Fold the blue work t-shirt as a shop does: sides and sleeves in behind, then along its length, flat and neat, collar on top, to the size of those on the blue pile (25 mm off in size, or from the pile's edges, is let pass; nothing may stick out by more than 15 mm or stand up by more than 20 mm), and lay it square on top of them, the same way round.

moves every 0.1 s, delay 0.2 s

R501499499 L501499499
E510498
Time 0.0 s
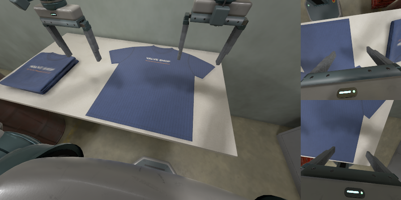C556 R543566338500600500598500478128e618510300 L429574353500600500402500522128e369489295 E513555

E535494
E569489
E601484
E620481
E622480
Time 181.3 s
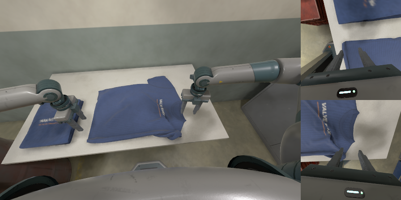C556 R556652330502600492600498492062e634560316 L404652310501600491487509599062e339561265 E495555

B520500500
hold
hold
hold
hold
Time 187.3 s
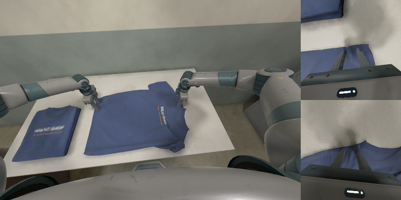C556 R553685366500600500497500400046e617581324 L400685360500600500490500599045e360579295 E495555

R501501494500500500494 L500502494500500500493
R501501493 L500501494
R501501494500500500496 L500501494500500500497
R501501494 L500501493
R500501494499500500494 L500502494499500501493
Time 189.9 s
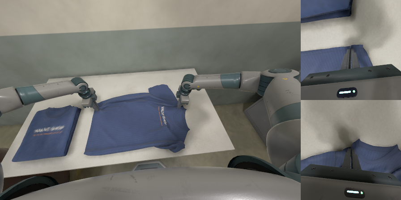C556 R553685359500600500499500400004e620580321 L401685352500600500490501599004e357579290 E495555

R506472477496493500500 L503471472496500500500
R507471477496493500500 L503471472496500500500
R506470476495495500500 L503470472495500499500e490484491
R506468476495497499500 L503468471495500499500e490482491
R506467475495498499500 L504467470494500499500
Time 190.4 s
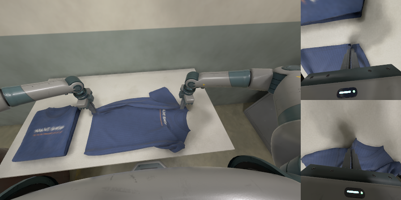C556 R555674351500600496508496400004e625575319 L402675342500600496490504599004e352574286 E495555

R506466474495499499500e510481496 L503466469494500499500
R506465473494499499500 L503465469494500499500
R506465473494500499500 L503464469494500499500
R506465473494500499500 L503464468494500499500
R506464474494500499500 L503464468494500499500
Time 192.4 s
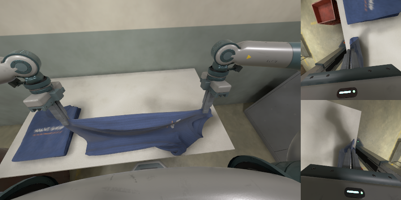C556 R564618312505595469509468406004e641548307 L407618297505595468491532594004e338550264 E495555

R504453479493500499500 L503453478493500499500
R504453479494500499500 L503453479494500499500
R503452479494500500500 L503452479494500499500
R504453479494500499500 L502452479494500499500
R504453479494500499500 L502452479494500499500
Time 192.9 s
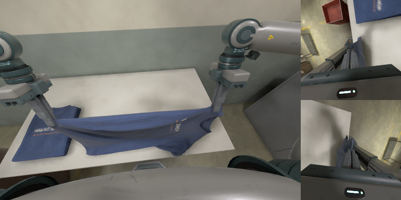C556 R565600305505592461509461408004e643540305 L407600289505592461491539592004e338545262 E495555

R504453479494500499500 L502452479494500499500
R503452479494499499500e498478497 L502453479493500500500e502482501
R503452479493500499500e498479497 L503453479493500500500
R503452479493500499500e497478497 L503453479493500500500
R504453479493500499500e498480496 L503452479494500499500
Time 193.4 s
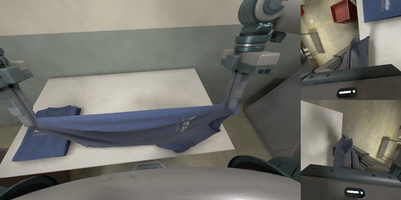C556 R567582297506589455508455411004e643533303 L408582281506589455491546589004e338539260 E495555

R504453479494500499500e497480496 L502452478494501499500
R504453479494499499500e497480496 L502452478494500499500e504478498
R503452479494500499500 L502452479494500499500e505469494
R504454480494500499500 L502454480494500499500e506461488
R503456481494500499500 L502456481494500499500e507456483
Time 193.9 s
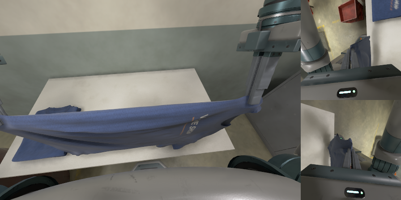C556 R568563289507585448508448415004e643525300 L409563273507585448492552585004e339531260 E495555

R503467485 L502467484e507463484
R502479490 L502479490497500500500e505475490
hold
hold
R500499499499500500500 L500499499
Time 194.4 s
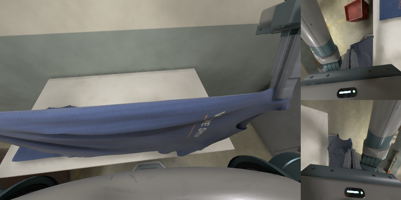C556 R569550284508582444507443418004e642518299 L410550268508582444492557582004e341517254 E495555

hold
hold
hold
R501499498
R501499498 L500499498
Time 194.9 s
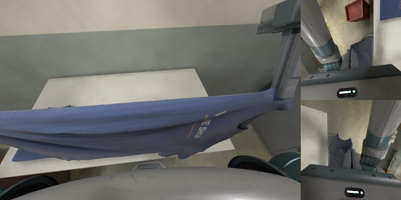C556 R569550284508582443507443418004e642518299 L410550268508582443492557582004e341516254 E495555

R501499498
hold
hold
hold
hold
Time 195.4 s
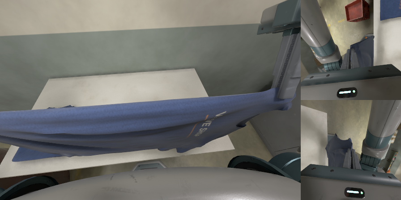C556 R569549283508582443507443418004e642518298 L410550267508582443492557582004e341516254 E495555

hold
hold
hold
hold
hold
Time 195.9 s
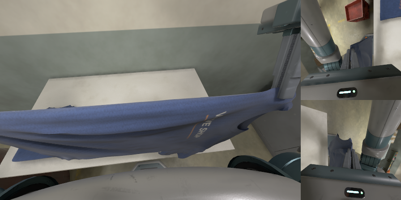C556 R569549283508582443507443418004e642518298 L410550267508582443492557582004e341516254 E495555

hold
hold
hold
hold
hold
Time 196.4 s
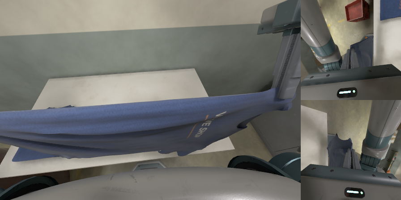C556 R569549283508582443507443418004e642518298 L410550267508582443492557582004e341516254 E495555

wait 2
R501512498 L500513497
R501526497 L501526497
R501537498 L500538498
R500542501 L500541501
R499543506501500500500 L499543506501500500500
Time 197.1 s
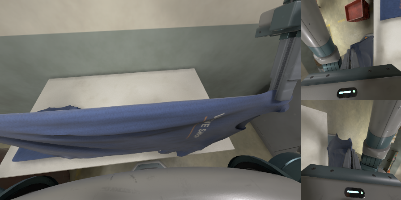C556 R569552283508582443507443418004e642519299 L410553267508582443492557581004e341518254 E495555

R499544511502500501500e502519505 L498544511503500501500e497515504
R498544516504500501500 L498544516504500501500e498513506
R498545519505500501500 L497544519504500501500e499512508
R498545521505500501500 L497544521505500501500e500513510
R498545522505500500500 L497545522505500500500e500513510
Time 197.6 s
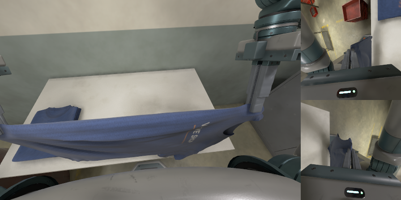C556 R568570286507582444507443418004e644528300 L409570270507582444492557582004e339525255 E495555

R497544524504500500500 L497544523505500500500
R497543525505500500500 L497543525505500500500
R496541527505500501500 L496541527505500501500
R496539529505500501500 L496539530505500501500
R496537532505500501500 L495537532505500501500
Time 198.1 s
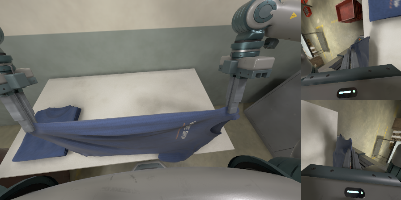C556 R567588295507585448508448415004e643535304 L408588279507585448492552585004e339530259 E495555

R496535534505500501500 L495535534505500501500
R496534535 L495534535505500501500e507504520
R496534536505500500500e489511514 L495534536505500501500
R496534536505500500500 L495534536505500501500
R496534536505500500500 L495534536505500501500
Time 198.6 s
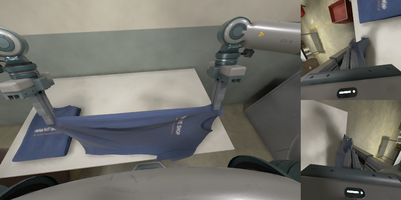C556 R565602308506588453508453412004e640543308 L406603292506588453491547588004e340534266 E495555

R496534536505499501500 L495534535505501501500
R496534536505500501500 L495534536505500501500
R496534536505500501500 L495534536505500501500
R496534535505500500500 L496534536505500500500
R496534536505500500500 L496534535505500500500
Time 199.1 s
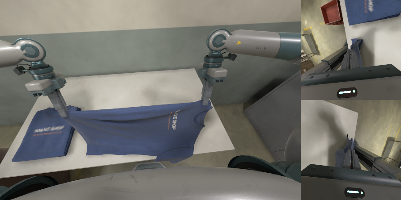C556 R563616323505590458509457410004e636547313 L404616306505590458491543590004e344537274 E495555

R495534536505500500500 L495533535505500501500
R496533535505500501500e485511514 L495533535505500501500e513511524
R496533534505500501500e485512512 L495532535505500501500e513510522
R496531533 L496531533e514510523
R496530532 L496530531
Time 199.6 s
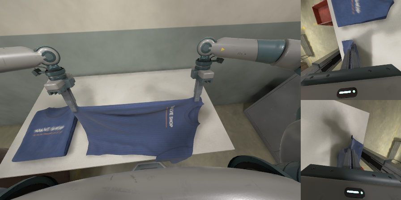C556 R561630337505592462509462408004e630554319 L402630321505593463491538592004e348542282 E495555

R496528530503500500500 L496529530
R496528529 L496528529502500501500
R496527528 L496527529
R497527528 L496526528
R497527528 L496527528502500500500
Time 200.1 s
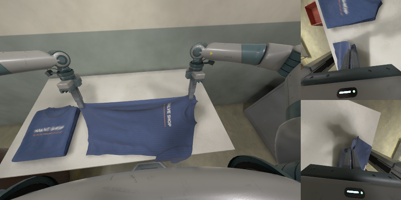C556 R560642350504594465509465407004e624559323 L401642334505594465491535593004e353546291 E495555

R497527529502499500500 L496527529
R497527529 L496527528e521516523
R496527529 L496527528
R497527528502500500500 L496526528502500501500
R497527528 L497527528
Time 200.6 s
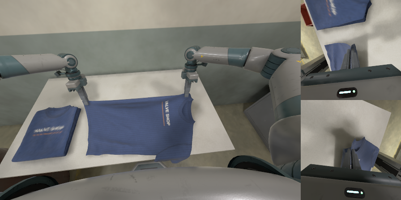C556 R558653361504594466509466406004e616565328 L399653345505594466491534593004e360553299 E495555

R496527528 L497526528
R496527528502500500500 L497527528
R496527528 L496527528502501501500
R497526528502500500500 L496527528
R497526527 L496525527
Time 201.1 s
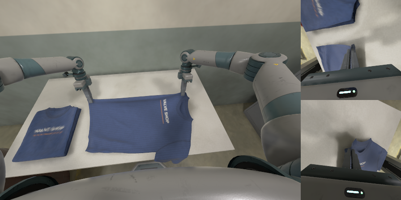C556 R557664372504594467509467406004e605572333 L398665356505594467491534594004e369561307 E495555

R497524525502500500500 L497524525502500500500
R497522522 L497522522
R498519519 L498520518
R498517516 L498517515500500501500
R499516513500500500500 L498515514
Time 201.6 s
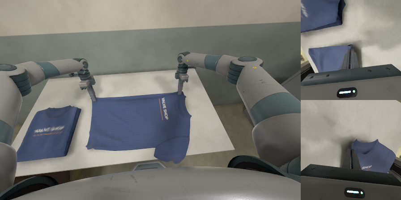C556 R555675383504595468509468406004e593578336 L396675367504595468491532594004e380571314 E495555

R499514512 L498514513
R499513511499500499500 L499513511500500500500
R499509507 L500509506
L500504503500500500500
hold
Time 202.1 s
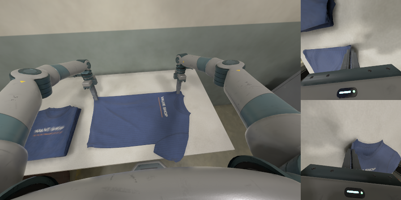C556 R554681389504594467509467406004e581584338 L395682373504594467491533594004e391579318 E495555

hold
R501499498501500500500 L501498498501500501500
hold
hold
hold
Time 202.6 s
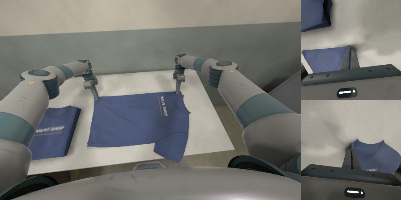C556 R554683391505594467509467406004e577585338 L395683375504594467491533594004e395582319 E495555

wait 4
R500498499
hold
hold
R501498498
hold
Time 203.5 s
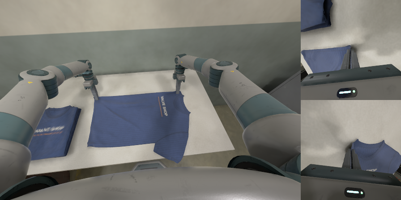C556 R554683391505594467509467406004e577585338 L395683375504595468491533594004e394581319 E495555

hold
hold
hold
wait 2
R500498500502500501511 L500498500502500500511
R500498502504500501528 L500498502504500500528
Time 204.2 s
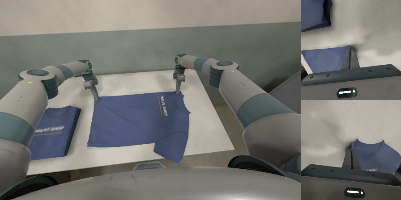C556 R554683391505594467509467406004e577585338 L395683375504595468491533594004e394581319 E495555

R499496506507500501500 L499496506506500501500
R499494509509500501514 L499495508508500501514e489489498
R499491511510500501500 L499491510509500501500
R499487510509500502508 L499486510510500501508
R499477506509500502500 L500476507510500501500
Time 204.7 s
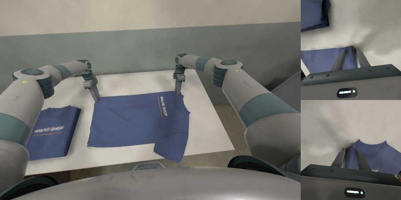C556 R554682393504596473509473404046e582583338 L395683376503596472491528596046e391579318 E495555

R499467502509500502500 L500467502510500501500
R500465496507500501500 L501465496
R501467491505500501500e525477497 L502467490505500500500
R502471485503500501500 L503470485503500500500
R503472482503500501500 L503471481503499500500
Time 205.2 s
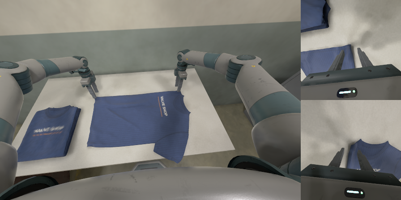C556 R554673395502599485510485402054e594576336 L394674379501599485490515598054e379567314 E495555

R503473475 L504472475e476474482
R504473470503500500500 L505472468503499500503
R505475463503499500500 L506474462503500500500
R505477459503499501503 L507477458503500500500
R506480455503499501500 L507481454503500500500
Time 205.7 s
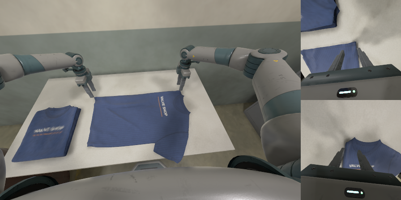C556 R555662388502599490510489401054e606567333 L395663372501599489489511599057e368557306 E495555

R506483453502500501500 L508484452503500500500
R506487451503500501500e521496487 L508488449503499500500e475488470
R506491449503500501500 L509491447503499500500e477489470
R506494448503499501500 L509494447503499500500
R507497448503499501500 L509497447503500500500
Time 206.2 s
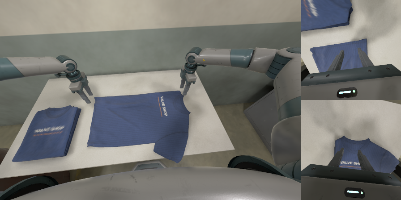C556 R557655372501600495511495401057e620562325 L398656355500600495489505599057e356550294 E495555

R507500449e524500479 L509499448502500500500
R506503451502500501500e520500481 L508503450502500500500
R506507453 L507506452
R505510455 L506510454
R505512459500500500500 L506511458
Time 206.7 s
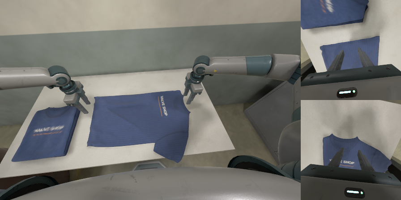C556 R559654353500600499512499401057e632561317 L401654335500600499489501599057e347548282 E495555

R504513463 L506513462
R504515469 L505515468e495514489
R503515475 L504515475e495518489
R503511484 L502512483
hold
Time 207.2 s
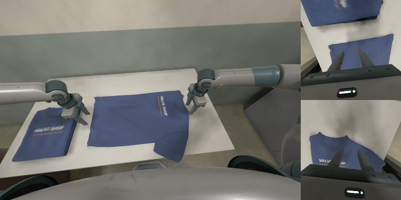C556 R561658337500600500512500401057e637564311 L404659320500600500489500599057e343551275 E495555

R501502496 L501502496
hold
hold
hold
hold
